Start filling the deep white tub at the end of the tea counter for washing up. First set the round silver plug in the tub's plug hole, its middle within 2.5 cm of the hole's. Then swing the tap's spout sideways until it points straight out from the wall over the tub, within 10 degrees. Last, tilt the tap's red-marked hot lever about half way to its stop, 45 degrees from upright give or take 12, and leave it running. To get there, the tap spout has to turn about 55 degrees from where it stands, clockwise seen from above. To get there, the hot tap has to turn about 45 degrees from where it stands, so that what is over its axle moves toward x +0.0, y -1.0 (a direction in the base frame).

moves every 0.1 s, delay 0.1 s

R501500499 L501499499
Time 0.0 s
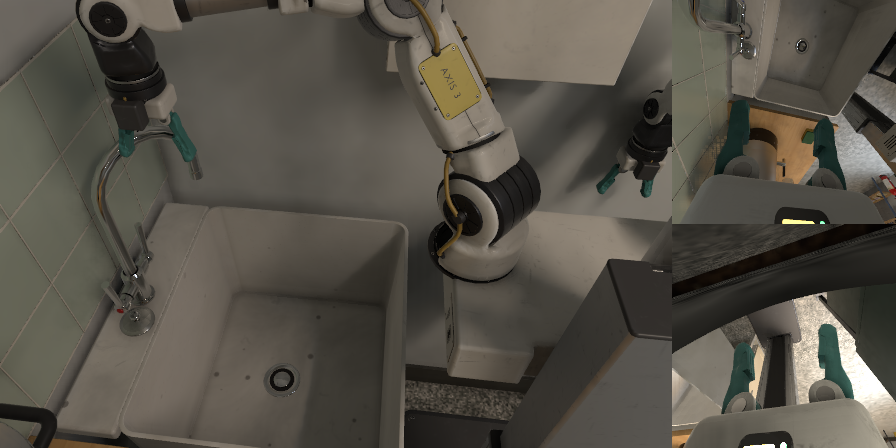C545 R644673442501600501599500487072e645556400 L435607391501600499599499487072e513557399

R501502499 L501501499
R501508499e500508500 L502507499e500508500
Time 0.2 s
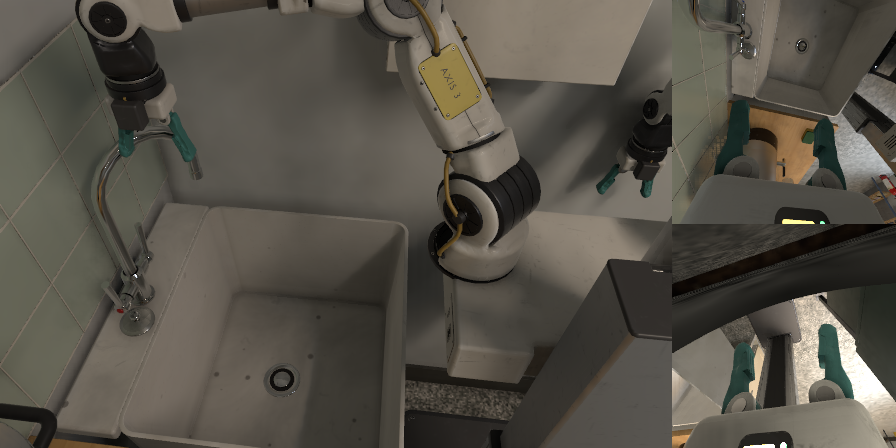C545 R644674442501600501599499487072e645556401 L435607391501600499599499487072e513557399

R501516499e500517499 L502516499e501517500
R501523499e500523500 L501522499e500522500
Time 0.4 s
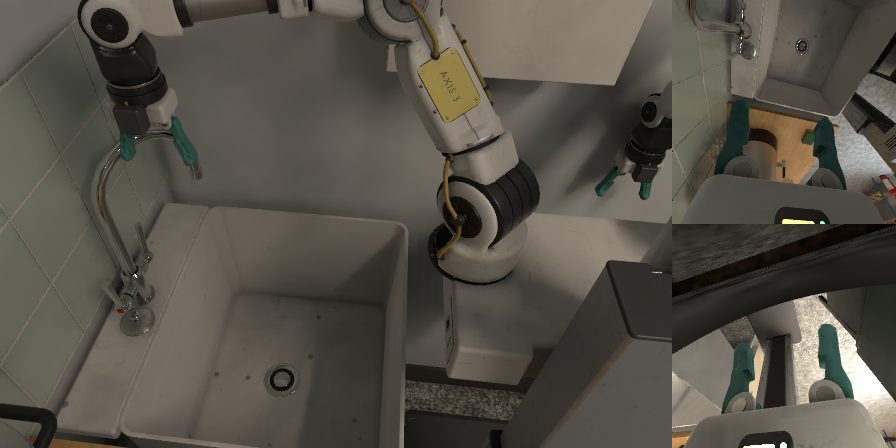C545 R644676442501600501599499487072e645557401 L435609391501600499599499487072e513558399

R501525499e500523503 L501524499e500522501
R501523499e500522502 L501523499e500521501
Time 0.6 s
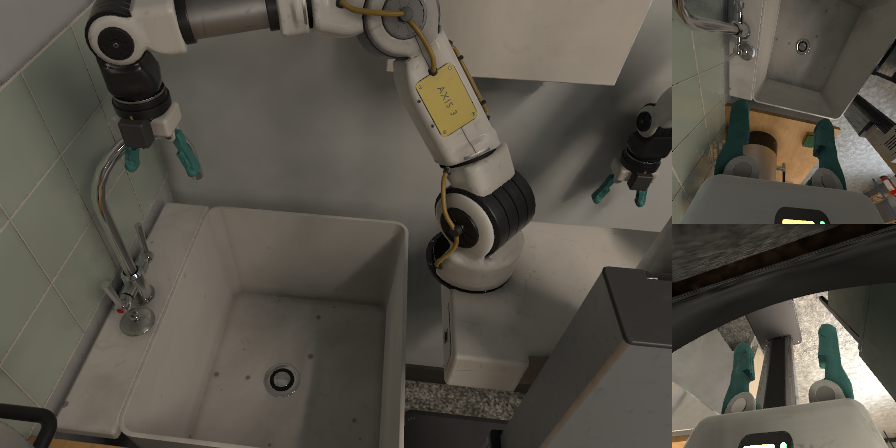C545 R644682442501600501599499487072e645562401 L435615391501600499599499487072e513563399

R501521499e500521501 L501521499e500520500
R501519499e500520500 L501519498e500520500
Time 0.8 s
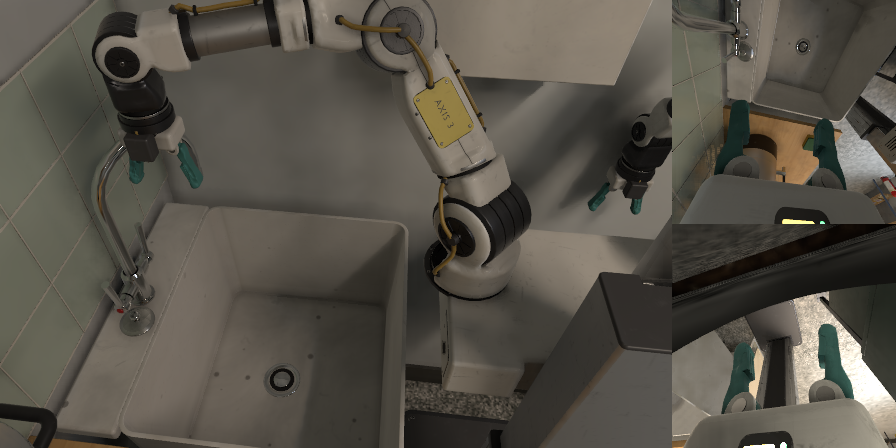C545 R644687442501600501599499487072e646567402 L435620391501600499599499487072e513568399

R501519499e500520499 L502518498e501520500
R501518499e500519498 L502517499e501520500
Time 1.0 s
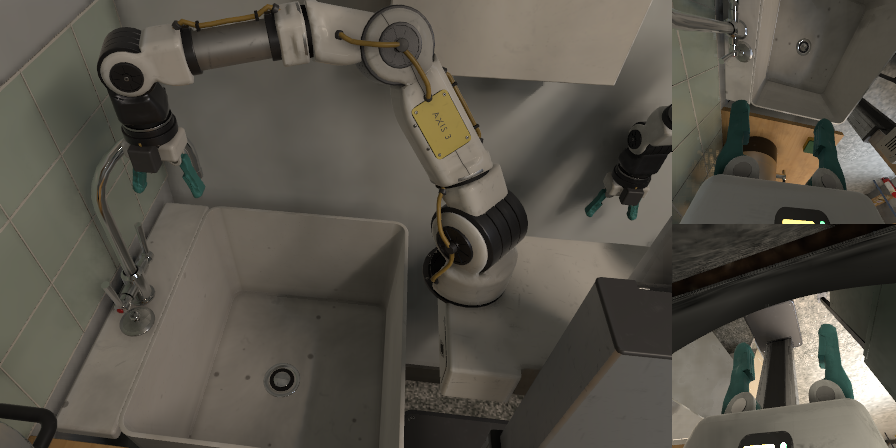C545 R644691442501600501599499487072e646572402 L435624391501600499599499487072e513572399

R501514499e500517495 L501513499e500520499
L501506499
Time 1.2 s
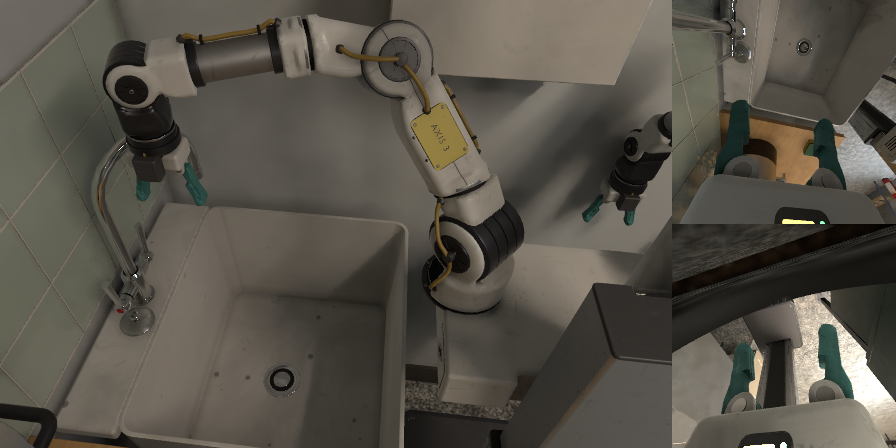C545 R644695442501600501599499487072e646576402 L435628391501600499599499487072e513576399

R501501499
hold
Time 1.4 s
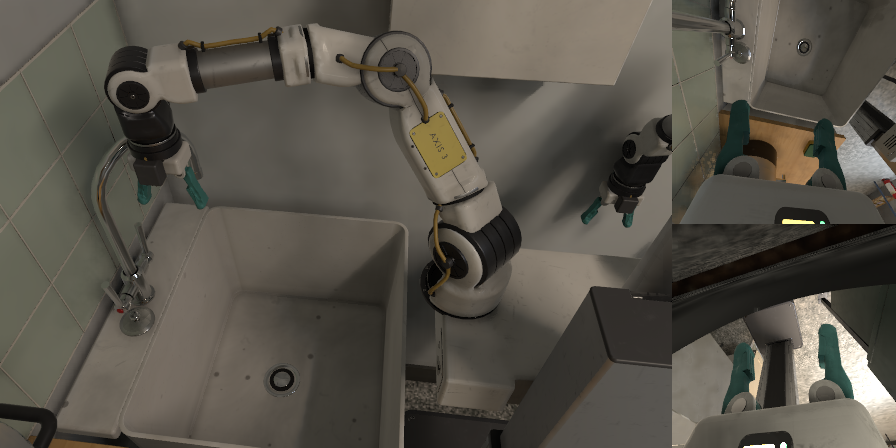C545 R644696442501600501599499487072e645578400 L435629391501600499599499487072e513579399

hold
hold
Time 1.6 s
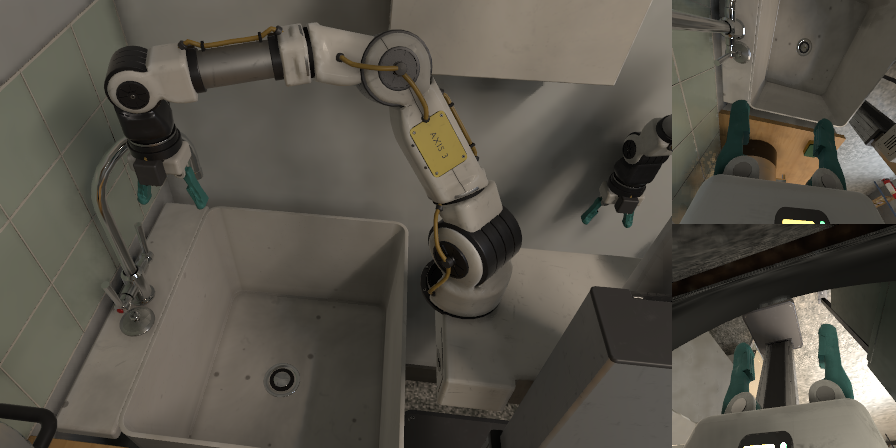C545 R644696442501600501599499487072e646578401 L435629391501600499599499487072e513579399

L498506499502497501500e498504503
L495514498504493503495e497507506
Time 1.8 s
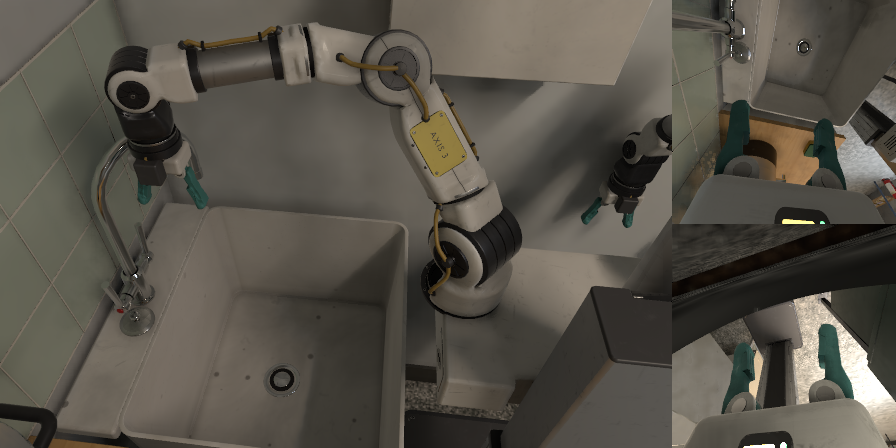C545 R644696442501600501599499487072e646578401 L435629391501600500599499488072e513579399

L492521498507489504500
L489527498509486505492
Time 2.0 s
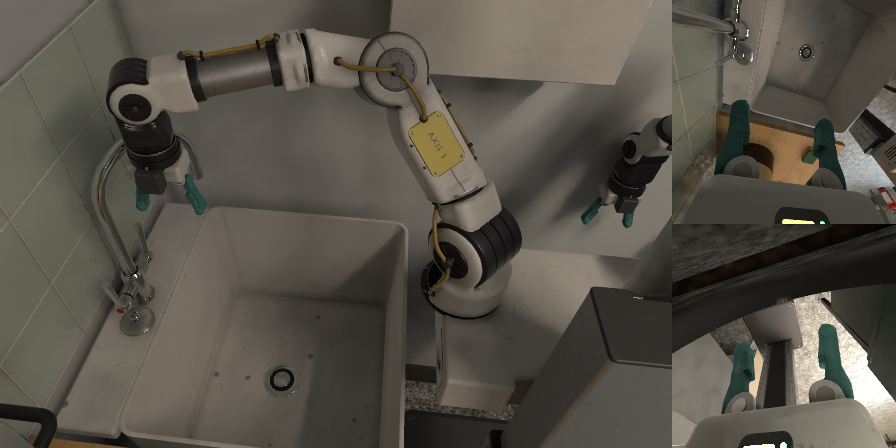C545 R644696442501600501599499487072e645578400 L433634391498600503600502494072e512581400

L488530497510485506500
L488531497510484506496
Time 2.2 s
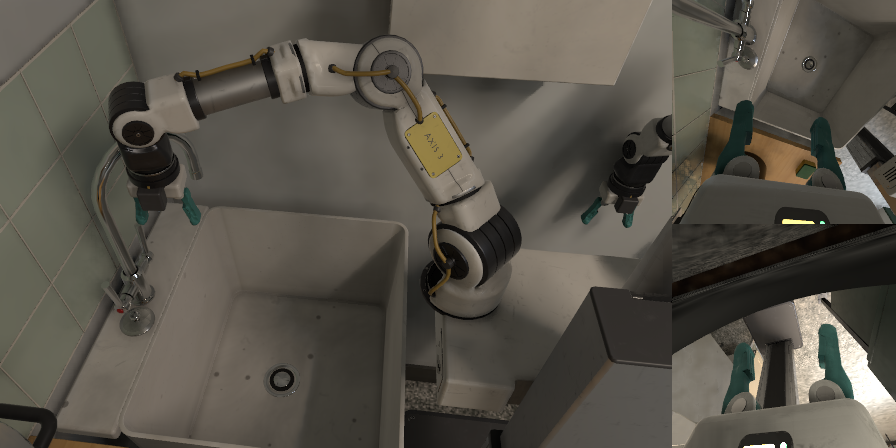C545 R644696442501600501599499487072e645578400 L430640391494599510600505506064e511582401

L489530496510484506500
L488530497510484506497
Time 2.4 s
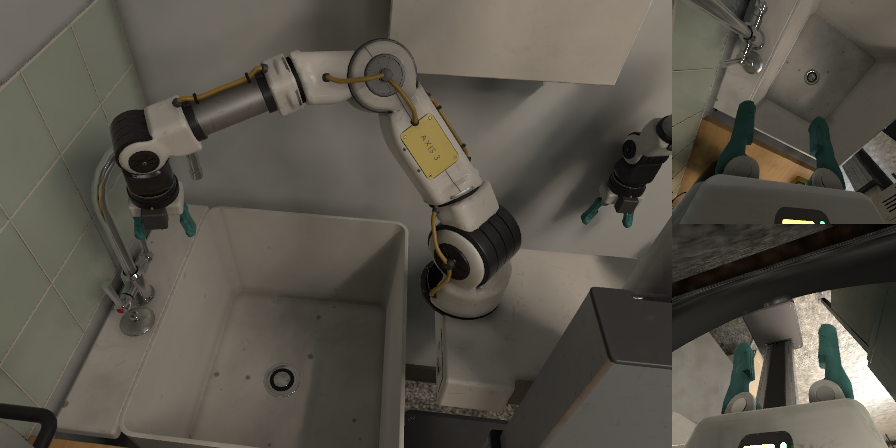C545 R644696442501600501599499487072e646578400 L427647390489598516598508518060e509583401

L488530498510484506500
L488530498510484506497
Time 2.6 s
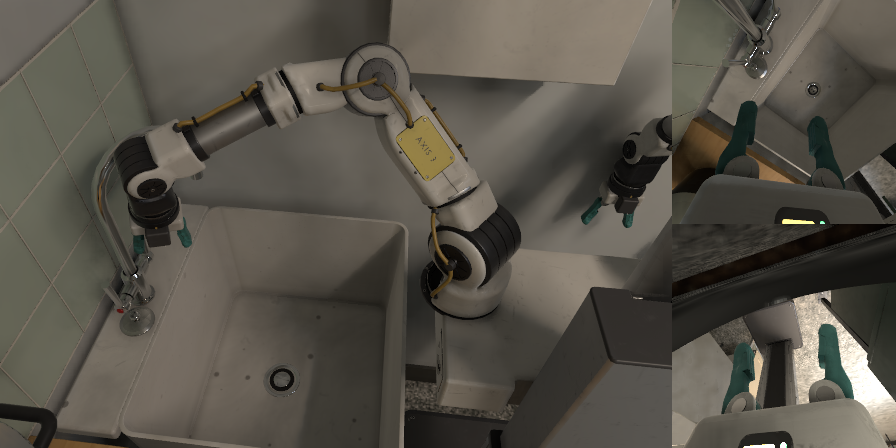C545 R644696442501600501599499487072e646578400 L425654390483596522595510530057e507584401

L487530498511484507500
L486530498511485507496
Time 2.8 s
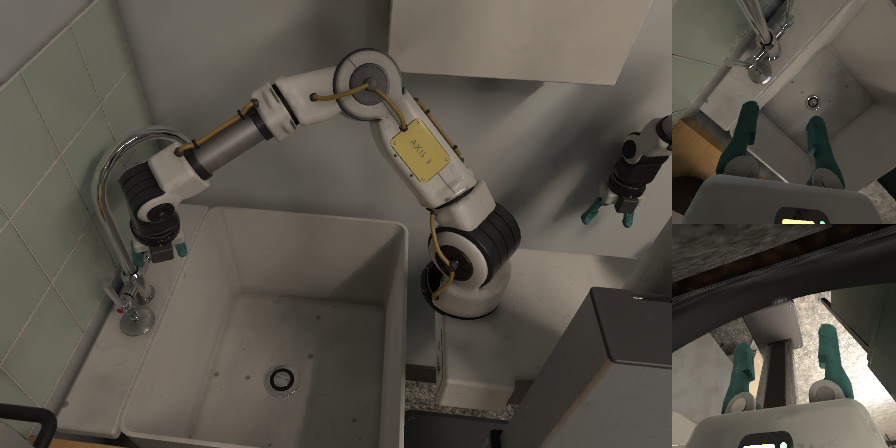C545 R644696442501600501599499487072e646578400 L422660390476593527590511542054e505586401

L487531497510485506500
L488531497510484506497
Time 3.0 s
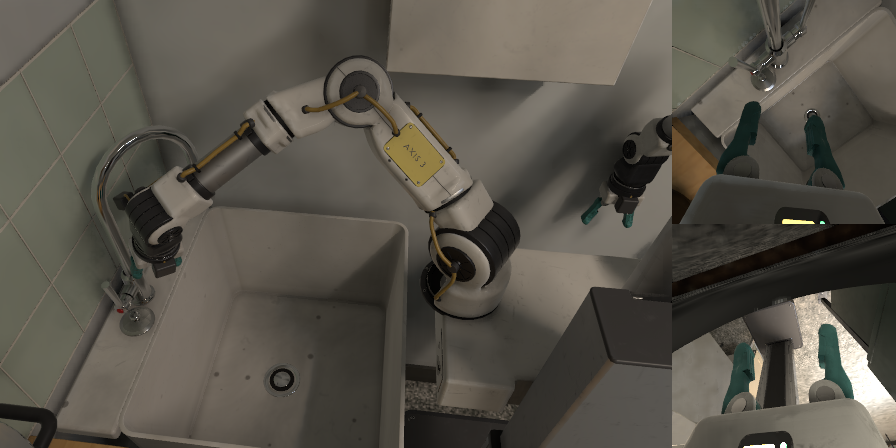C545 R644696442501600501599499487072e646578400 L418667390469590531585511552050e502588400

L488530497510484507500
L489530496510484507497
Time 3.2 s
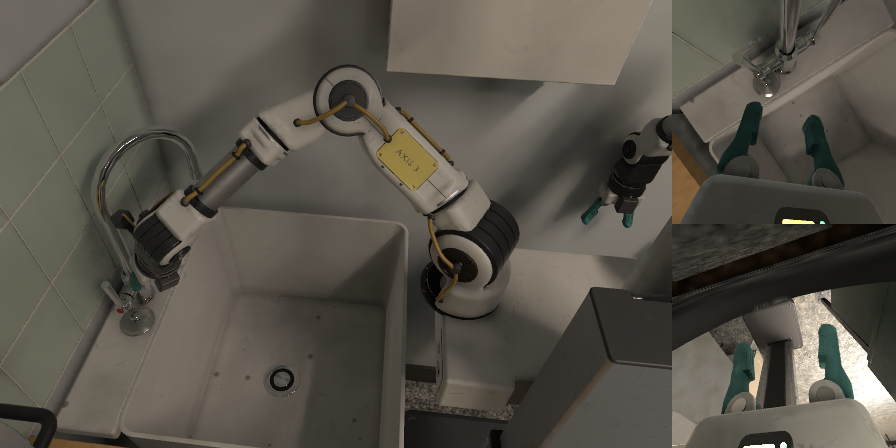C545 R644696442501600501599499487072e646578400 L415674389462586533577510563047e499591399

L488530496511484507500
L488530496510485506496
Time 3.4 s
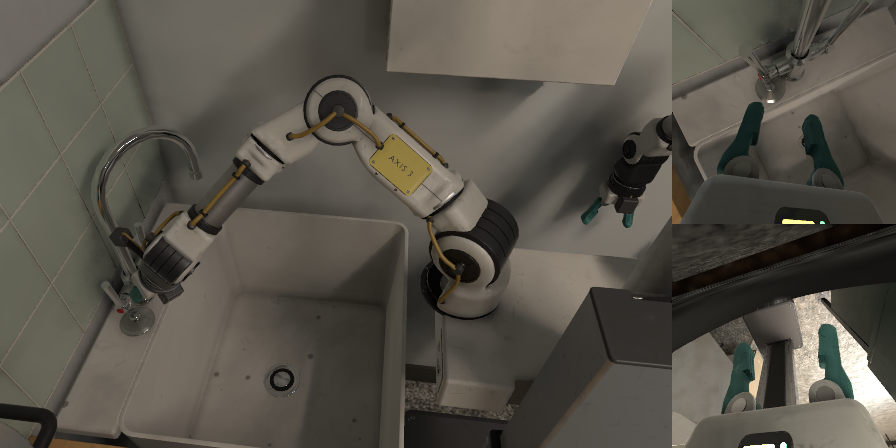C545 R644696442501600501599499487072e646578400 L413681389454582535569508572044e496594398

L488530497510485506500
L489529498510485506500
